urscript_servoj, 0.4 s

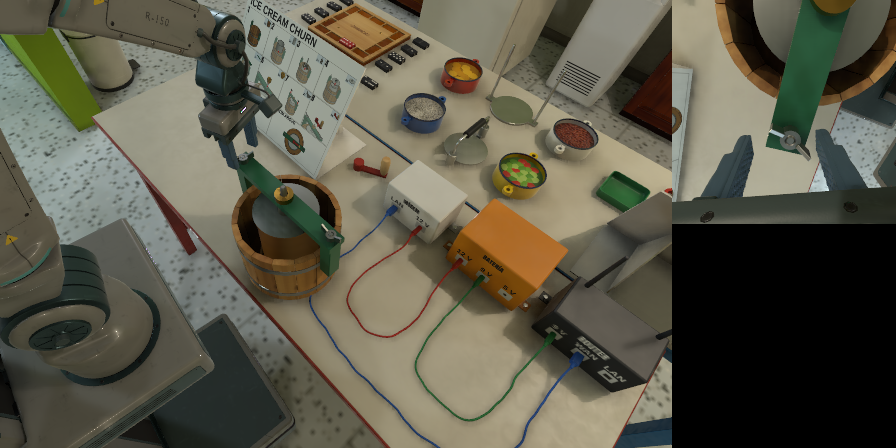R joints 9 6 30 124 -5 51 -92, 409 120 247, 1 -1 -100, -90 -44 0, 54. Torso joints 517. Base. Camera 220 -376 786, 36 41 -84, 79 -61 4
servoj([0.1554, 0.1055, 0.5234, 2.1601, -0.0855, 0.8880, -1.6094])
rq_move(130)
set_torso([0.517])
set_base([0.000, 0.000, 0.0000])

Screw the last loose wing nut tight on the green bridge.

servoj([0.1649, 0.0941, 0.5184, 2.1802, -0.0764, 0.8768, -1.6264])
set_base([0.000, 0.000, 0.0002])
